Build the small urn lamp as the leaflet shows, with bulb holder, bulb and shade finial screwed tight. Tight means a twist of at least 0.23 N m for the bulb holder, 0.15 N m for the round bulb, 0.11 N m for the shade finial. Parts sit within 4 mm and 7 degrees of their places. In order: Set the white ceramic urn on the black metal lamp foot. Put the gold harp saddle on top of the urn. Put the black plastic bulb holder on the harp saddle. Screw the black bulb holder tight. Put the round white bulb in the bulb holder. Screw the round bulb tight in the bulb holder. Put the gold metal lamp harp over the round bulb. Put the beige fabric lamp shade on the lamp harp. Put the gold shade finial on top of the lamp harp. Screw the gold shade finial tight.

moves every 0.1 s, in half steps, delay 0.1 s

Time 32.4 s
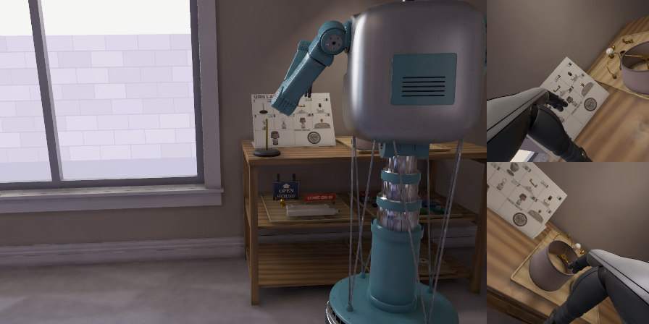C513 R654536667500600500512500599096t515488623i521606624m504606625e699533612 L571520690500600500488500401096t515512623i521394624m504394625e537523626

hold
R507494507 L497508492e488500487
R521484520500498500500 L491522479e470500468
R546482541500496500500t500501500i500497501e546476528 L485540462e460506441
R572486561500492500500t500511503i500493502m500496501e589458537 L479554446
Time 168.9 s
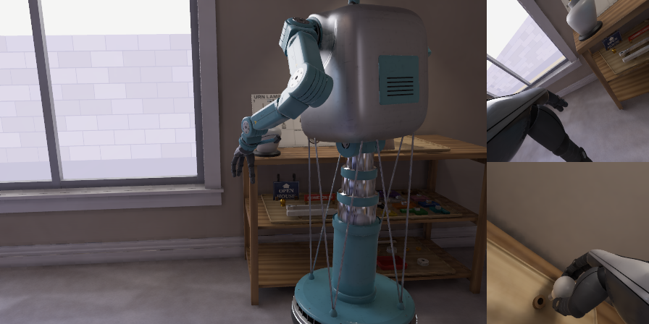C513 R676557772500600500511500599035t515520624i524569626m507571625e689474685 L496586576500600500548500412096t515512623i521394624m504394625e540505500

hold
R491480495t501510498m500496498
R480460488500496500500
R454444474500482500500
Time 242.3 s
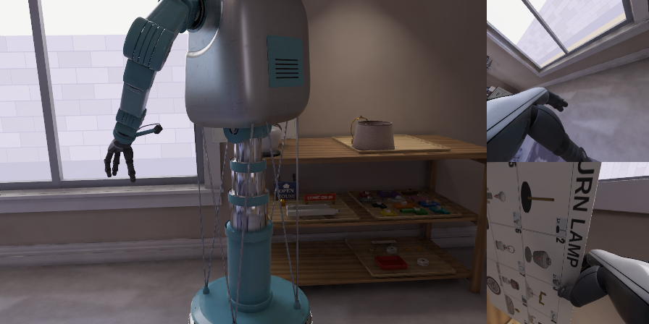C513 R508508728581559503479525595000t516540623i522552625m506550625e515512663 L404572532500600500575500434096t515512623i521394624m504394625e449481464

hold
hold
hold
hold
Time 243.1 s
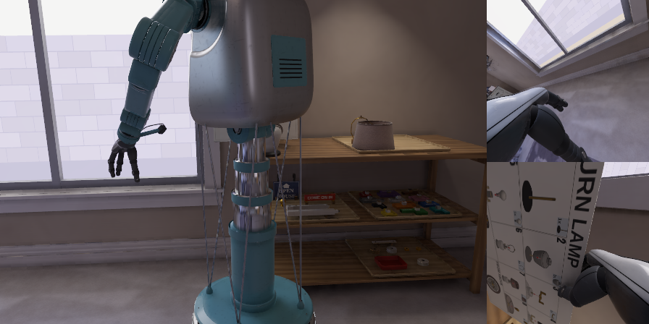C513 R508508728581559503479525595000t515540623i522552625m506550625e516512663 L405572533500600500575500434096t515512623i521394624m504394625e449481464

R508500501500504500500e493502493
R514502502500508500500t500533482e489502491
R518502502500510498500e491502493
R527504503500512498500e500502498
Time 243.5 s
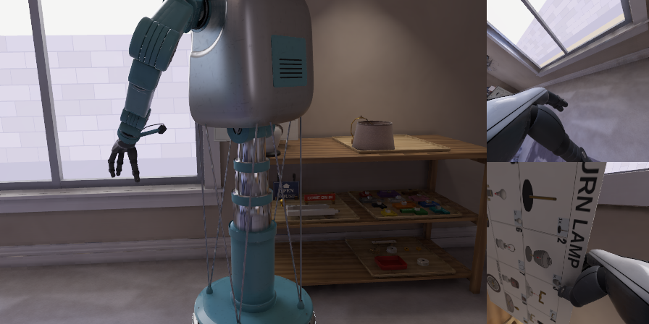C513 R511508728581559500482525595000t515540623i522552625m506550625e514513662 L405572532500600500575500434096t515512623i521394624m504394625e449481464

R531506506500514498500
R533508506500516500500
R531508504500516500500
R528510500500514498500
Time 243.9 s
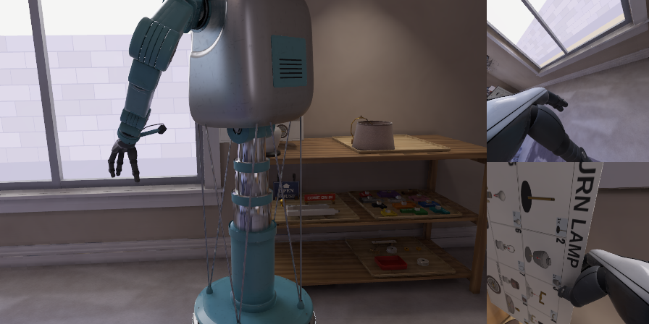C513 R517510729580559491493525597000t515540623i522552625m506550625e516513663 L405572533500600500575500434096t515512623i521394624m504394625e449481464

R526512499500512498500
R524514499502510500500
R524516499500510500500
R522520499500510500500i496482491
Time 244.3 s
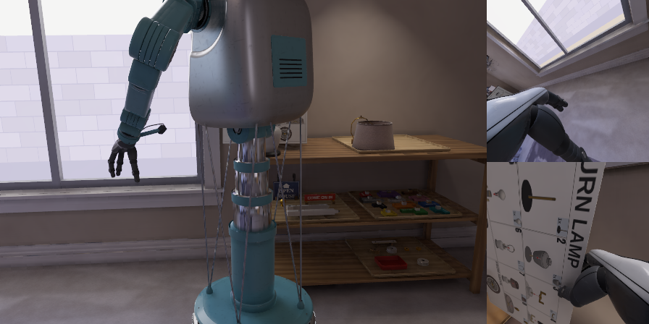C513 R523513728580558484501525597000t515540623i522552625m506550625e518514662 L405572533500600500575500434096t515512623i521394624m504394625e449481464

R520520499500508500500
R514518500498506500500
R510514503498504500500t500533482i495484492m499483489
R507510505498502500500
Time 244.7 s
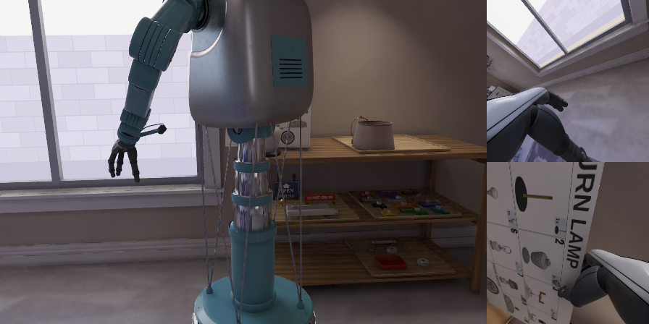C513 R526517728578558479507526596000t515540623i525551625m506551626e519514662 L405572533500600500575500434096t515512623i521394624m504394625e449481464

R505510507496500501500
R504510512494500501500i497481490
R502508516492500501500e485492508
R503510520490500501500e475488509
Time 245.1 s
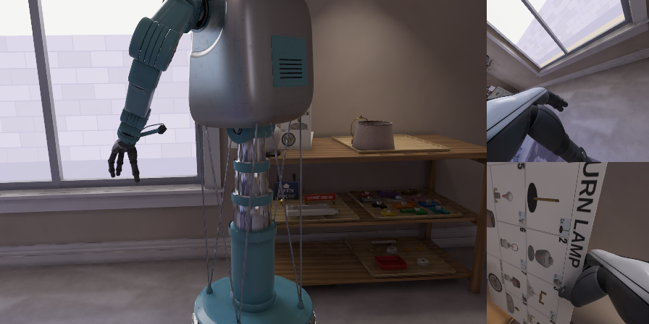C513 R528519730578558477507529596000t515540623i523552625m505550625e519513663 L405572533500600500575500434096t515512623i521394624m504394625e449481464

R503508526488500502500i495483491e480482517
R506508529488500504500t500533482i495485493e489480524
R506508529488500504500e485478524
R506508529488500504500e483476522
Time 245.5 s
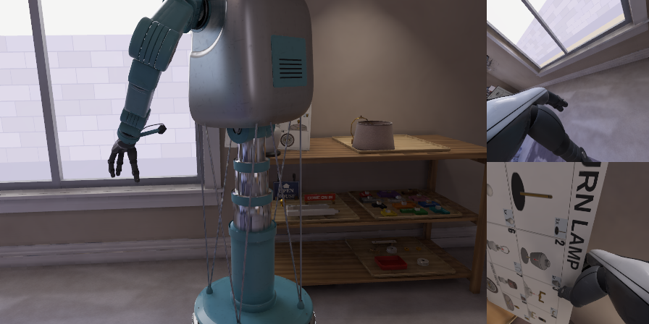C513 R529521736577557472507537593000t515540623i525551625m505550625e515509667 L405572532500600500575500434096t515512623i521394624m504394625e449481464

R506508529488498502500e485476522
R506508528490498501500e491476523
R505510524490500503500
R505508524490500503500
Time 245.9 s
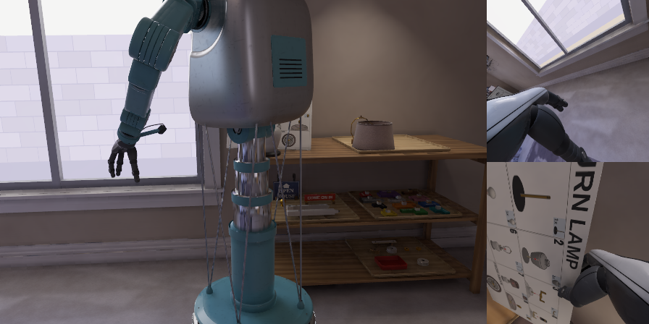C513 R530524741576556467506544590000t515540623i525551625m505550625e513504672 L405572533500600500575500434096t515512623i521394624m504394625e449481464

R503508522490500503500
R503508520490500503500
R504508516492498503500
R504506512494498501500
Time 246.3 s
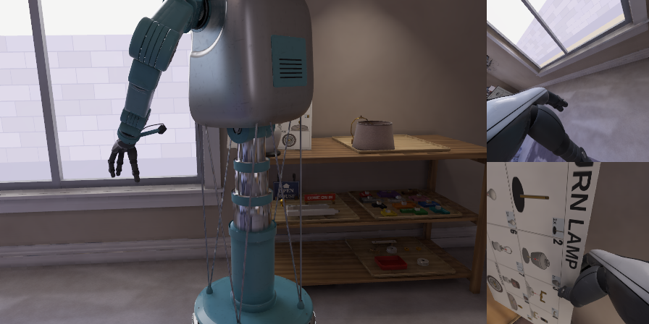C513 R531526746575555463505550586000t515540623i525551625m505550625e513499677 L405572533500600500575500434096t515512623i521394624m504394625e449481464

R501504508496500501500
hold
R500498502i494484491m499483489
hold
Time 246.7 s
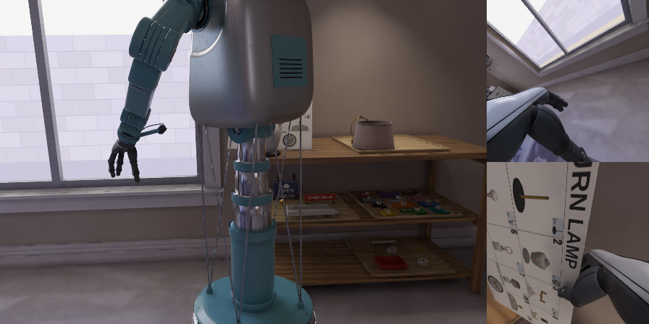C513 R531526747575555462505552585000t515540623i525551625m505550625e513498678 L405572533500600500575500434096t515512623i521394624m504394625e449481464

hold
Rt501533482i495482491
hold
hold
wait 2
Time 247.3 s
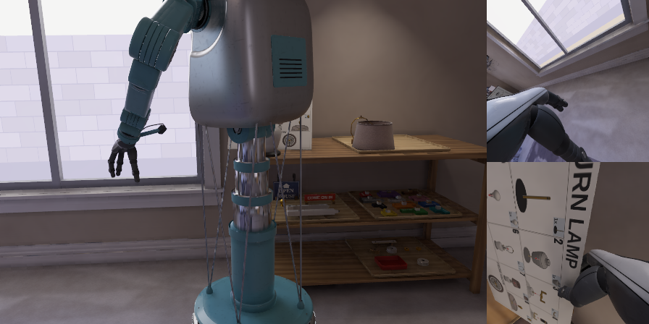C513 R531526747575555462505552585000t515540623i525552625m506550625e513498678 L405572533500600500575500434096t515512623i521394624m504394625e449481464

R498500500
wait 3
Rt500518493i497491496m499491495
Rt499500500i500499500m500499500
Rt500499500i500501500m500501500
Rt500499500i500502500m501502500
